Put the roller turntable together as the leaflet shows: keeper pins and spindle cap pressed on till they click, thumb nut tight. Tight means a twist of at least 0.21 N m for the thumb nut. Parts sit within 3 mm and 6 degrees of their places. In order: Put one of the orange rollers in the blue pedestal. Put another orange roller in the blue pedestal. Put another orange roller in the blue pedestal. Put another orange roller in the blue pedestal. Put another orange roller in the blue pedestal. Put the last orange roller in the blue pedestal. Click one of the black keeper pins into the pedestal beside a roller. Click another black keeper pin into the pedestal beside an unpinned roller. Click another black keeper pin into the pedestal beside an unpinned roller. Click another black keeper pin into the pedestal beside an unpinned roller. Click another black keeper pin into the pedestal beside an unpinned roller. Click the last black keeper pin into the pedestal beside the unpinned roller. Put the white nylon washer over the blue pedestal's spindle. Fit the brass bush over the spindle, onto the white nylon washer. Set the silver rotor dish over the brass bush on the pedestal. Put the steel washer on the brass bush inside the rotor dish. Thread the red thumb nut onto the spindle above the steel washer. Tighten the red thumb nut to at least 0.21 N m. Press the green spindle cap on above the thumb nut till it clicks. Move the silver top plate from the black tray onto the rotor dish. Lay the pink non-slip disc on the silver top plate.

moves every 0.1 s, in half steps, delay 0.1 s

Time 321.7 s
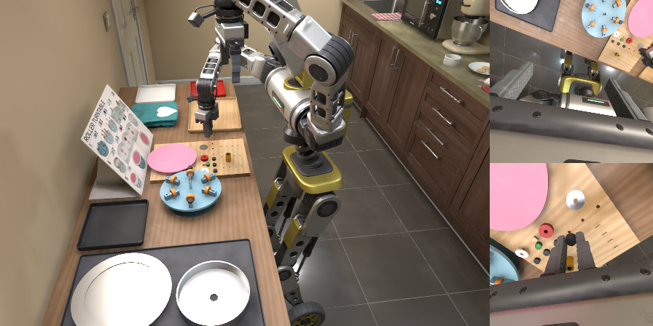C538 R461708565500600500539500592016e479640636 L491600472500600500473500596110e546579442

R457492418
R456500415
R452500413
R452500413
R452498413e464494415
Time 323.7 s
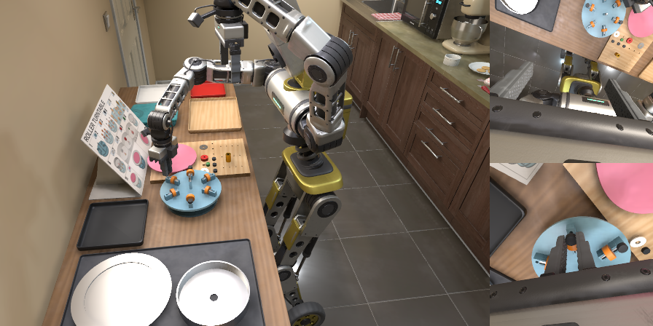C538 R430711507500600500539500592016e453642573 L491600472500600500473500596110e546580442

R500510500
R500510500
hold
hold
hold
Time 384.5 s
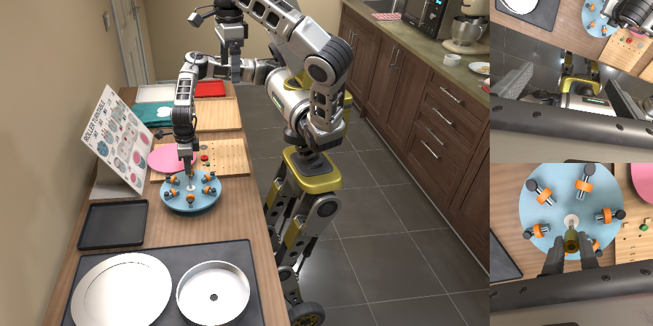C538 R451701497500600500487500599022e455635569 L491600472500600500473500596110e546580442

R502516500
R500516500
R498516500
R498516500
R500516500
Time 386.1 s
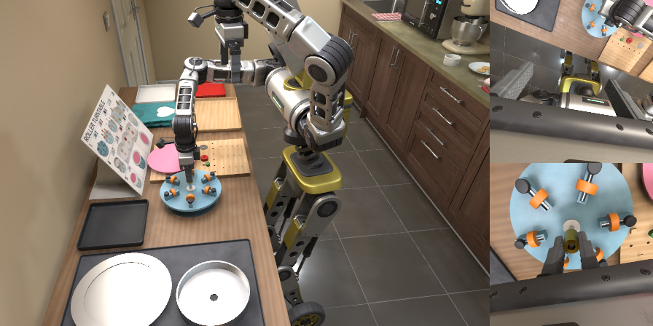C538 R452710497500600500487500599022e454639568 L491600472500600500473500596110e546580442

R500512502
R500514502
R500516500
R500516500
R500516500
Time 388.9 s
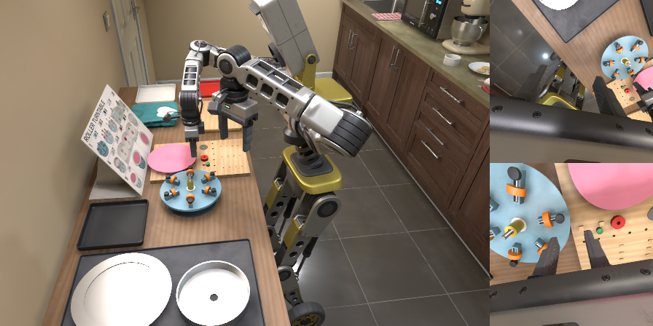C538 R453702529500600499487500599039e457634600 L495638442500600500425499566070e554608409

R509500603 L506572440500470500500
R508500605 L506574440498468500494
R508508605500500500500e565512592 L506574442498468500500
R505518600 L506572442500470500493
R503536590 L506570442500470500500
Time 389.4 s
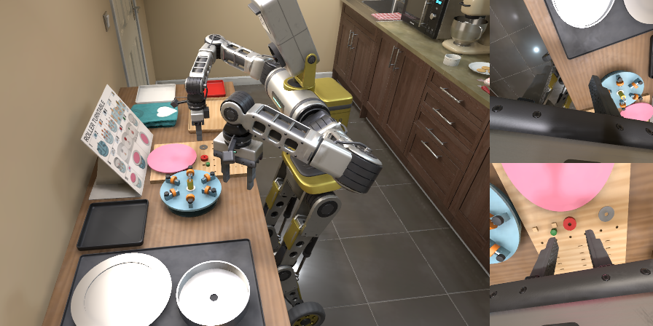C538 R455703560500600499487501599043e474638631 L497660424500600500408500538050e562628400

R503558578502500500504 L505570446500468500494
R499578553 L508570453498472500500
R499586528 L511570457498476500494
R498568512 L513574462500478500500
R500544502 L512574464500478500494
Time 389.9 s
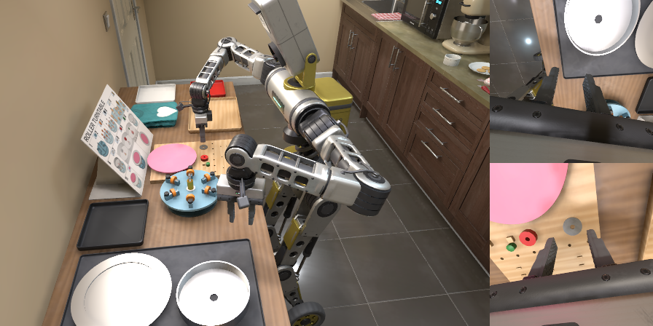C538 R455719574500600500487500599047e482645639 L499677412500600500401500515038e568639399

R500520500 L514576464500476500500
R500506500 L514576464500476500494
R500500500500500500503 L512574464498478500500
L512572466498480500500
R500500500500500500497 L508566475500486500500
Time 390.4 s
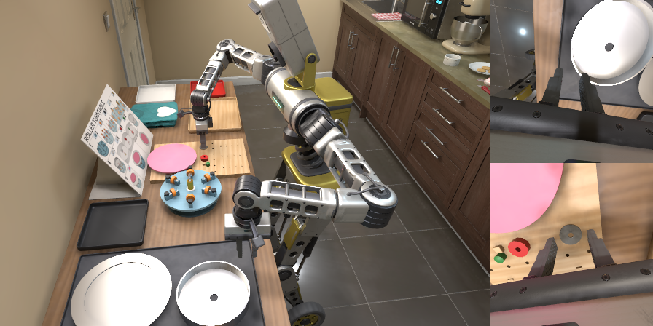C538 R455725575500600500487500599050e481646638 L503698402500600500400500493026e574648400

L503564484
R500500500500500500497 L500562490
L501556492
L501534496
L500512498
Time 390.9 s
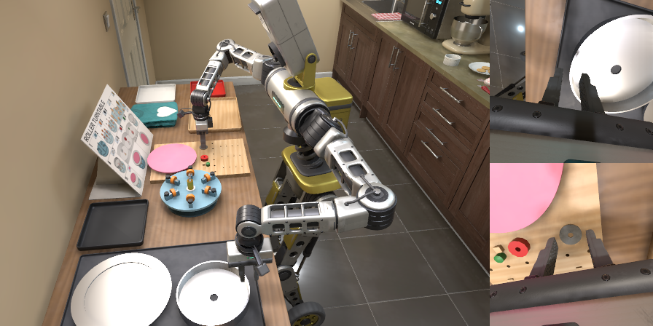C538 R455725575500600500487500599044e481646638 L504716397501600500401501487026e575649400

hold
hold
L500516502500500502500
L500534502
L502540500
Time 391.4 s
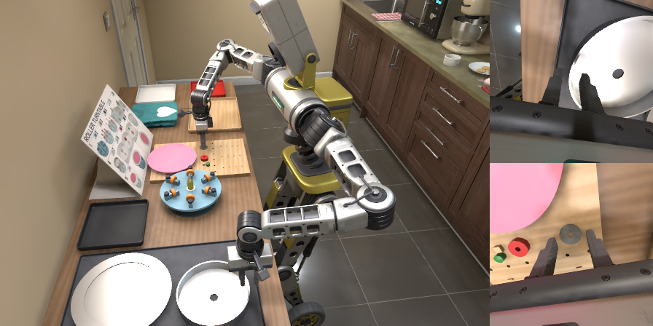C538 R455725575500600500487500599044e481646638 L504720398500600500401500487026e574649400

L502538500500502500497
L502532500
L500526500500500500504
L500522500
L500522500
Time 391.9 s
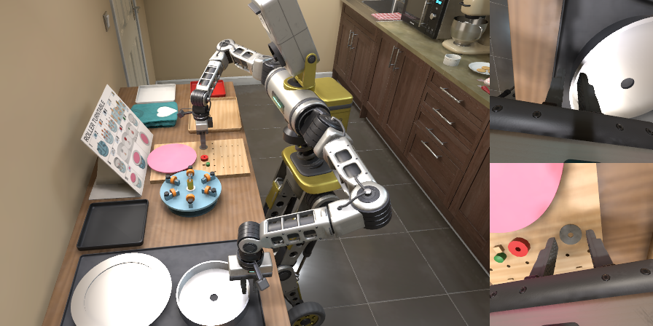C538 R455725575500600500487500599044e481646638 L504729398500600500401500488020e572648399

L500514500
hold
hold
L500500500500500502480
hold
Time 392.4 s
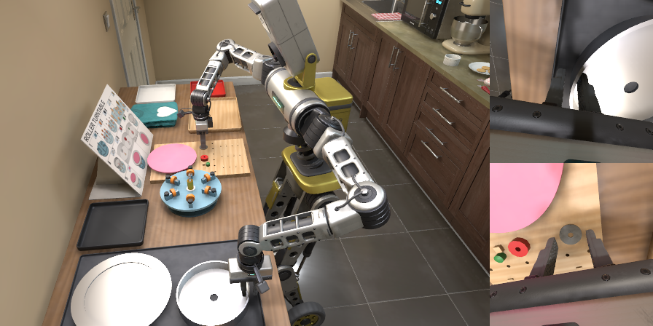C538 R455725575500600500487500599044e481646638 L504731398500600500401500487020e571647399

hold
hold
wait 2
L500494500
L500490500
L498486500
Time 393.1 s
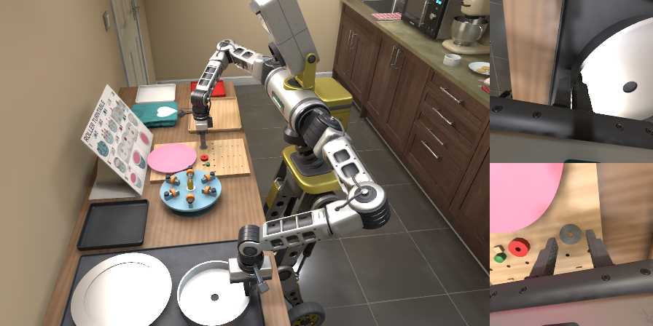C538 R455725575500600500487500599044e481646638 L505731398500600500401500488004e571648399

L496482499
L494474499499500504500
L496466501
R500500500 L498458502
L498460500
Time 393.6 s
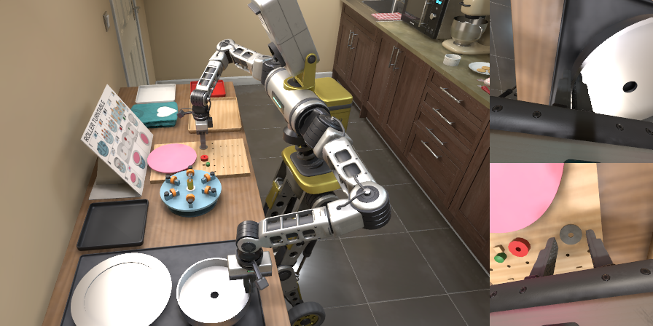C538 R455725575500600500487500599044e481646638 L504725398501600500401501487004e573648400

L498474500
hold
hold
L498496500499500506500
hold
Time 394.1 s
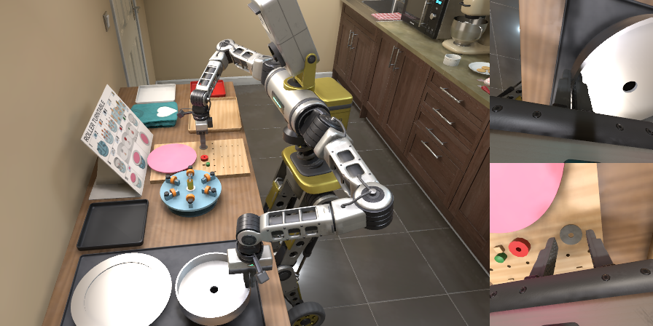C538 R455725575500600500487500599044e481646638 L504721398501600500401501487004e574648400

L498496500499500506500
L498490502
L497460506499500506500
L494428511
L492416525
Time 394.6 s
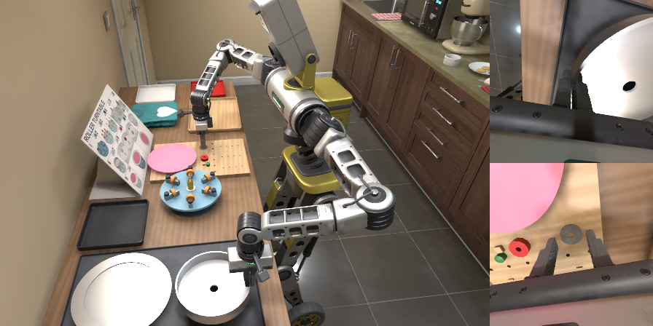C538 R455725575500600500487500599044e481646638 L504716398500600500401499487004e576649400

L489422539
L485436552
L483452564
L481470576
L478484581
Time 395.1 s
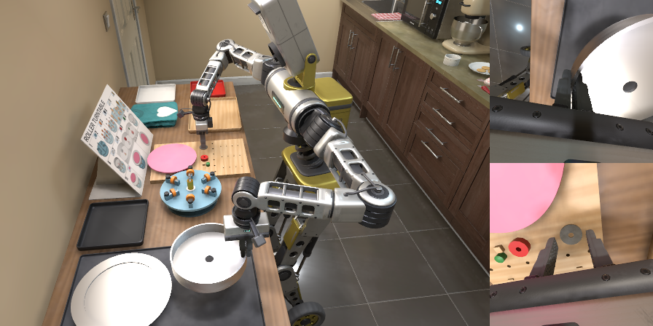C538 R455725575500600500487500599044e481646638 L501700409499600499401499487004e573647400

L478492583
L478494583
L477494585
L477494585
L479494586
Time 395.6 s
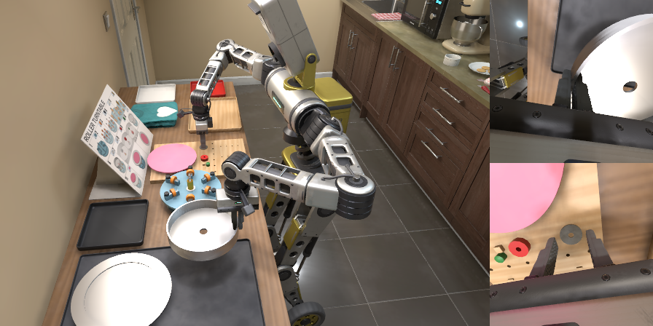C538 R455725575500600500487500599044e481646638 L494698434500600499401500487004e555637399

L479494586
L477494585
L473494585
L472496580
L474494579
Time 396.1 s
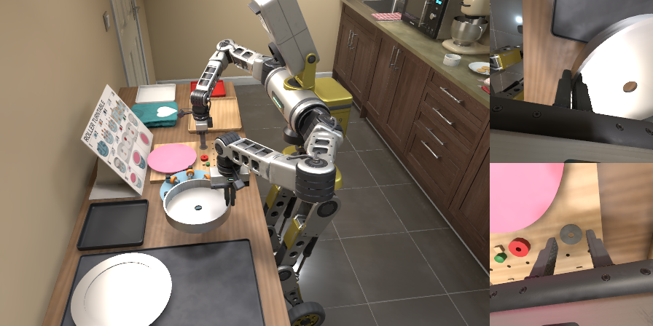C538 R455725575500600500487500599044e481646638 L489698455500600499401500487004e536630403

L478494579
L480496584e425478550
L482496584
L480496584
L478496581e436488564
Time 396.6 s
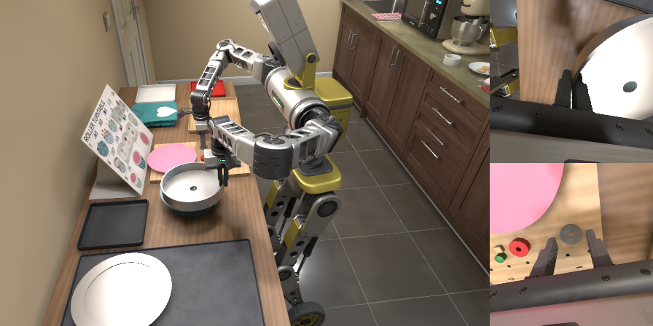C538 R455725575500600500487500599044e481646638 L483698477500600499401500487004e514625415

L478498581
L478502579501500506500
L480508572e455498563
L487508542
L496504513
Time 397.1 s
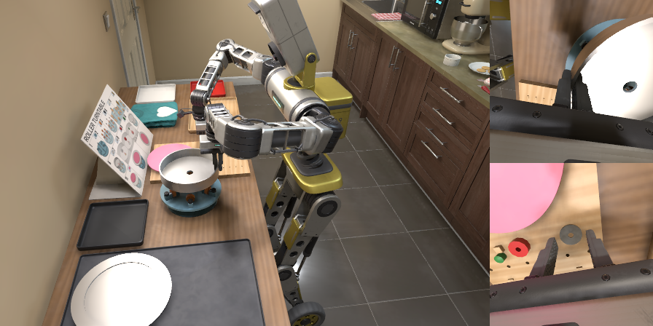C538 R455725575500600500487500599044e481646638 L477699499499600500401499487004e498624433

L498500500
hold
L498496500
hold
hold
L500504500
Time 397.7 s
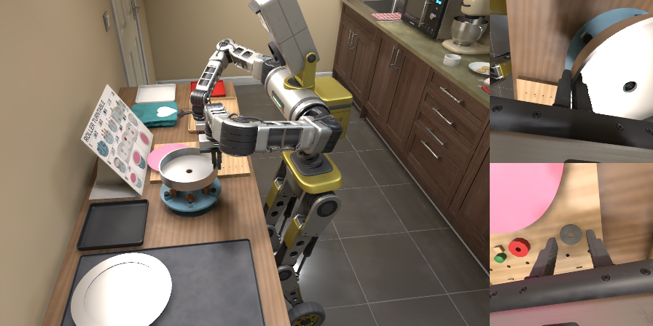C538 R455725575500600500487500599044e481646638 L476700501499600500401499487004e497625435

L498510500
L498514500
L498512500499500506500
L498512500
L498514502
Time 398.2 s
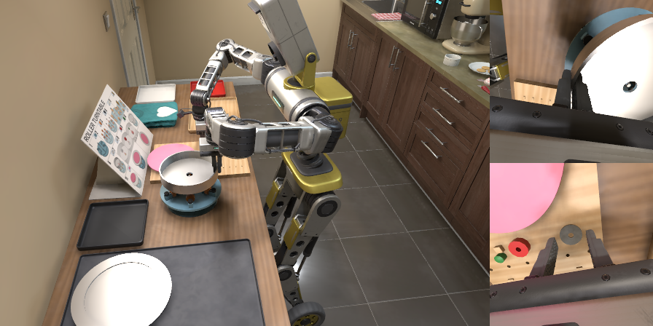C538 R455725575500600500487500599044e481646638 L476705501498600500401498487004e496627435

L500516502
L500514502
L500506500
hold
hold
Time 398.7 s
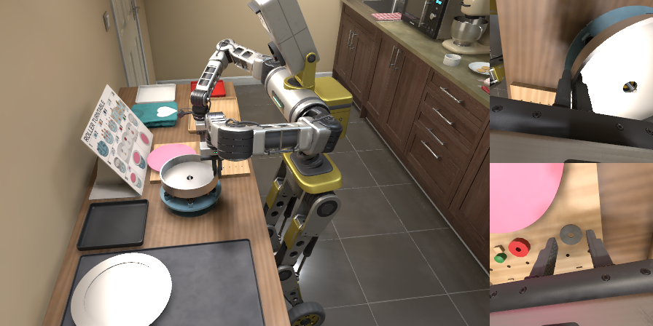C538 R455725575500600500487500599044e481646638 L476708501499600500401499487004e495629436

hold
L498496500
L496498499
L498500502
L500500502
L498500502
L498502500
